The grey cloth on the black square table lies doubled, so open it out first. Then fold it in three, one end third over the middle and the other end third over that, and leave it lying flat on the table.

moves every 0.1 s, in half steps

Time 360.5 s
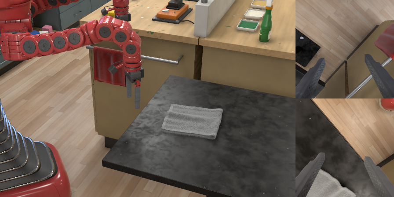C531 R483708599500600500462500593080e434640602 L467694714500600500462500593080e423632735

R498496502 L498498502
R508498501498504498500
R524502502497510493500e517516509 Le502496498
R548506504496518489500e530532515 Le502498498
R570512507494524485500e543540523 Le503498496
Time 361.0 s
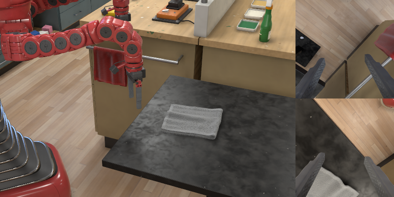C531 R486708599502600499466501594080e435642603 L467694714500600500462500593080e423632735

R588516508493532481500
R600520508491538478500e555518537
R604518509490540476500e558526544
R602516511490542474500e551526545
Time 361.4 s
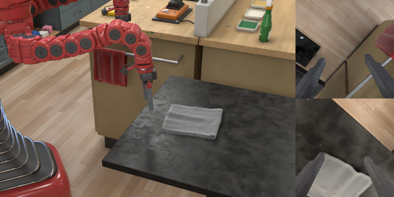C531 R501712600511599495484507598080e443646608 L467694714500600500462500593080e423632735

R593514511488542472500
R587510510488544472500e537522549
R577510513488544472500e534532550 Le503502496
R573508512488544472500e532536552 Le503500496
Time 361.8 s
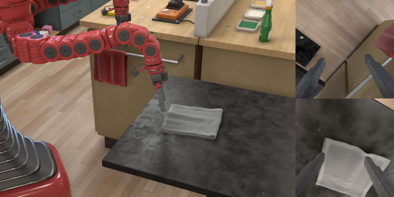C531 R515714602522596485508513599080e450650615 L467695714500600500462500593080e423632735

R565506511490544472500e528532551 Le505494497
R555504509490542472500
R549500508488542472500
R543500509488542472500
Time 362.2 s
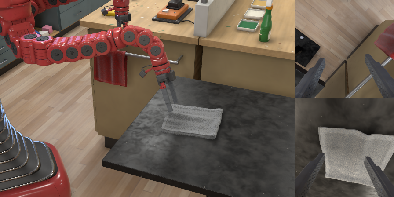C531 R523716603529593476529515594080e453655622 L467694714500600500462500593080e423631735

R537500508488544474500
R533500507490542474500
R528500505490542474500
R524498504490542474500
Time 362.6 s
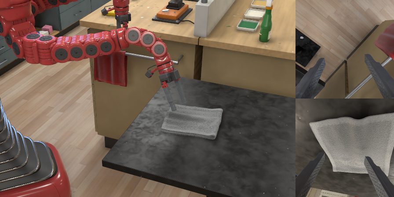C531 R530716604535586462555514583080e456658630 L467694715500600500462500593080e423631735

R522498504490542474500
R519496505490544474500
R518496503490544474500
R515494505488542474500
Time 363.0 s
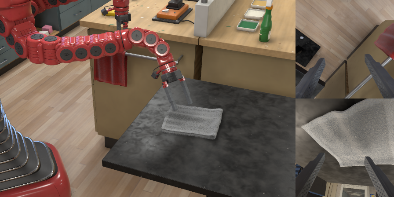C531 R533717604536580451571510569080e459662638 L467694714500600500462500593080e423631735

R512494504490540476500
R510494504489536478500
R506496503493530483500
R502496502494524485500
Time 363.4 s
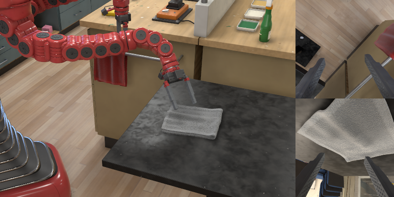C531 R536716605533572439586503550080e463665646 L467694714500600500462500593080e423631735

R500496502496516489500
hold
hold
hold
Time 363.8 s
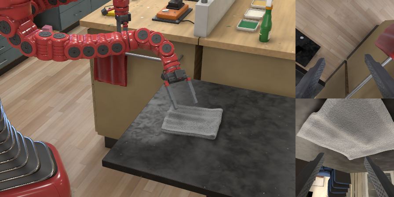C531 R536716605532570436590499544080e464666650 L467694714500600500462500593080e423631735

hold
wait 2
R496494501
R494492501
hold
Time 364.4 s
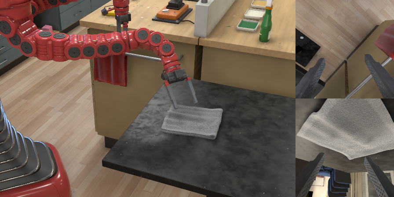C531 R536716605532569436590499544080e464666650 L467694714500600500462500593080e423631735

hold
hold
R496498501
R498506502e506498503 L496508501e502514500
R498522502e506512503 L496522501e502530500
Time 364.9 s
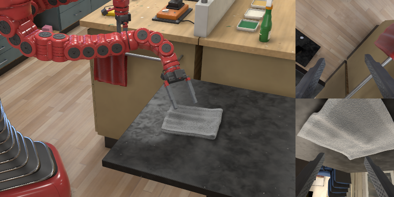C531 R536716605532569436590499544080e464667650 L467695714500600500462500593080e423632735

R498536502e506528503 L496538501e502544500
R496540501e504538501 L498540502e502544498
R496530499500500500500e504530503 L498530500e500532498
R496514499 Le502520498
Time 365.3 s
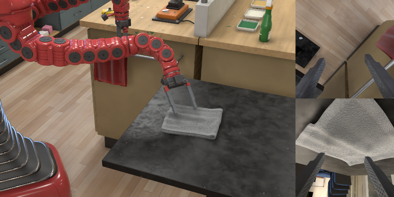C531 R536722605532569436590500544080e464672650 L467701715500600500462500593080e423638735

hold
hold
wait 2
R498500502
R498504502 L498498502
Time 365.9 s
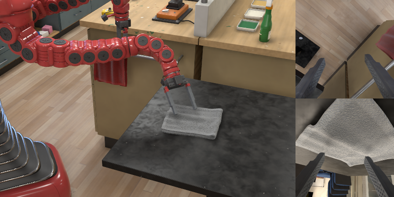C531 R536723605532570436590500544080e464673650 L467701714500600500462500593080e423639735

R498508500
R498510500
R498512500
R498512500
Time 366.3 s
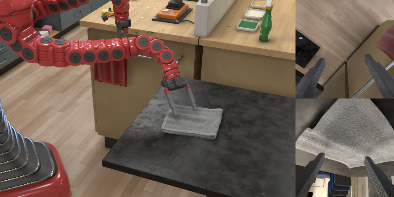C531 R536725605532570436590500544080e464674650 L467701714500600500462500593080e423639735

R496512499
R496512499
R496512501
R496512501
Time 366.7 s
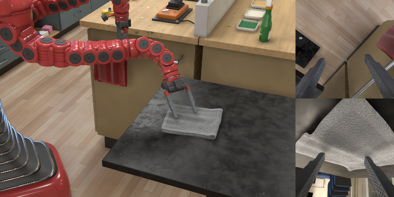C531 R536728605532570436590500544080e464675650 L467701714500600500462500593080e423639735

R496512501
R496512501
R496512501
R496512501
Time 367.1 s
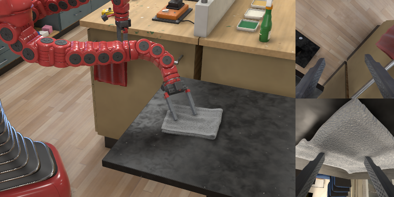C531 R536730605532570436590500544080e464677650 L467701714500600500462500593080e423639735

R496512499
R496514499
R496496501
hold
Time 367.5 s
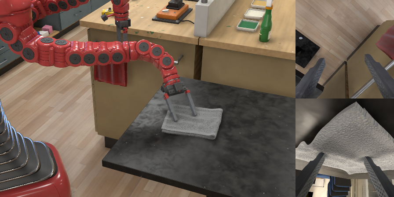C531 R536731605532569435590500544080e464678651 L467701715500600500462500593080e423639735

hold
hold
hold
hold
R498498500
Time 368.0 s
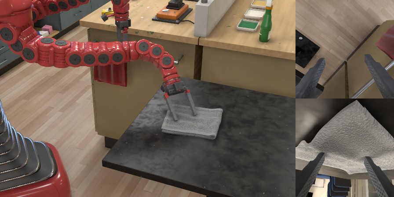C531 R536730605532569435590500544080e464678651 L467701714500600500462500593080e423639735

Re507506507
Re506516513
Re505524517
Re505522519
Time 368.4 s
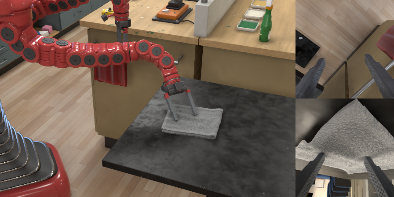C531 R536730605532570436590500544080e465679652 L467701714500600500462500593080e423639735

Re506514523
hold
Re506496523
hold
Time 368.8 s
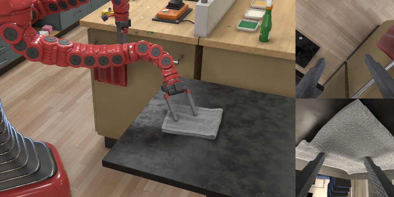C531 R536730605532570436590500544080e465682655 L467701714500600500462500593080e423639734

R489502492500494502500e493506517
R479500480500486502500e470542497
R469498467500478500500e454572472
R462496459500474500500e440588446
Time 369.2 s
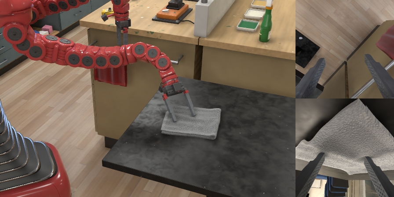C531 R535731604534570437588500547080e462687655 L467701715500600500462500593080e423639735

R459498455500470500500e441584429
R455500450500466500500e437578417 Le502504498
R450502445500460502500
R447498441498454500500
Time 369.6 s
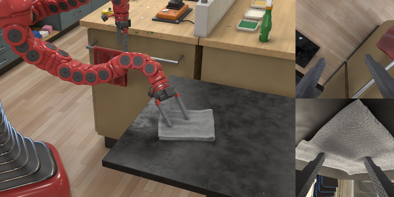C531 R528731596545570445578499563080e451699643 L467701715500600500462500592080e423640735

R444498436498450502500e417556387
R442502434500448502500e417546391
R444500436502448500500
R444500436502448500500
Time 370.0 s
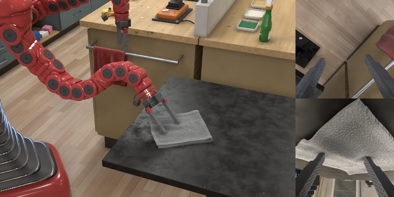C531 R520731586557570458559501581080e439707626 L467701714500600500462500593080e423639734

R448498437500448498500
R450500437500448500500
R453500440500448498500
R455498442502448500500
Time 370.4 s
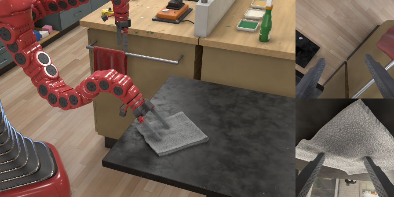C531 R514731578566570472538501592080e428709610 L467701714500600500462500593080e423639734

R456498444502450500500
R458498445500450500500
R462498447500448498500
R466498450500448498500
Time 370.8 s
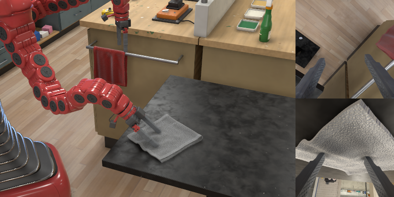C531 R507731569571570493509500600080e421707595 L467701714500600500462500593080e423639735

R467498452500448500500
R471498457502450500500
R473498457500450500500
R478498464500450500500
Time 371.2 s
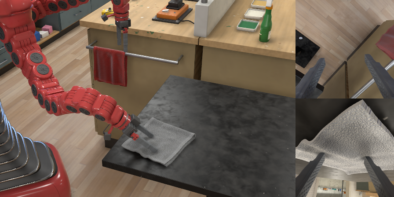C531 R503731562570570513482500598080e419700582 L467701714500600500462500593080e423639735

R483496469500454500500
R487496478500460500500
R490498486500470500500
R493498491500478500500
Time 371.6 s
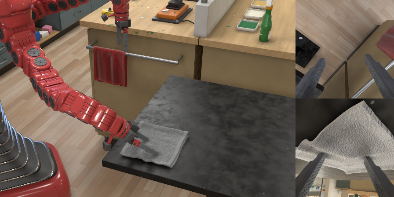C531 R501731557566569529460499592080e421687572 L467701714500600500462500593080e423639735

R497496491498486500500
R495498495498488502500e514406476
R492500499e509412479
R489498504e505434485
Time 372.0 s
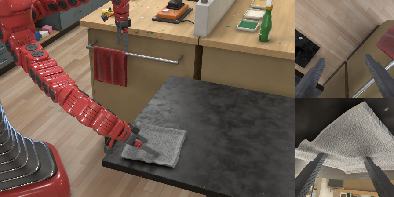C531 R501731556564569534454500589080e422675568 L467701714500600500462500593080e423639735

Re501466492 Le502500498
Re502490498
R496500501e504500501
Re504502501
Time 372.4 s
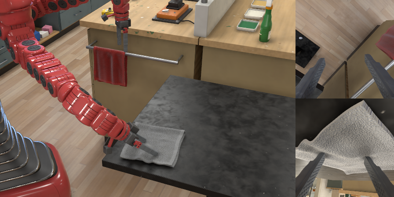C531 R500731556563570534453500588080e422670567 L467701715500600500462500593080e423638735

Re504504501
R498498502e504504501
R495500503e508502503
R504498503500504500500e511484506
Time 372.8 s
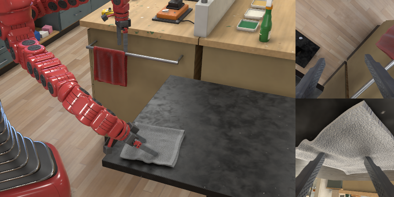C531 R500731556563570534453500588080e422670567 L467701714500600500462500593080e423639735

R512498504500512500500
R519498505500518500500
R521498508500522502500
R515500505500520502500
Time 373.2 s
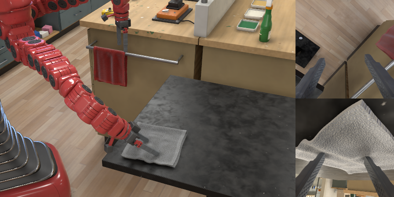C531 R502731557566569530459500591080e425662568 L467701714500600500462500593080e423638735

hold
hold
hold
hold
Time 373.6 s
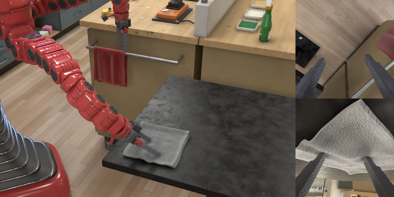C531 R503731557567570526464500593080e426658570 L467701715500600500462500593080e423638735

R500480502
R498462500500502500490
R499450494500508502490
R496448485499516504490
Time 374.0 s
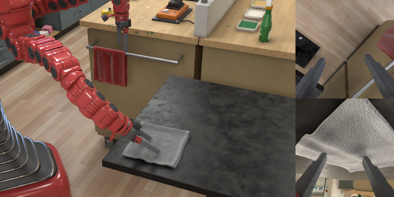C531 R503727557567570525465500594070e426654570 L467701714500600500462500593080e423638735

R494460475499522508493e487462506
R494476475499526508500e479488507
R491490480499524508500e472508508
R489498490501524506490e475510514
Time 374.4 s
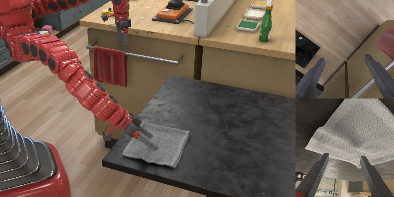C531 R503723552566573516477499597063e424649571 L467701714500600500462500593080e423639735

R490498486501530508500e479512519 L498498502
R490494476501536508490e481510519 L498498502
R487494467500542512500e485510520
R487492466500544512490e489510520
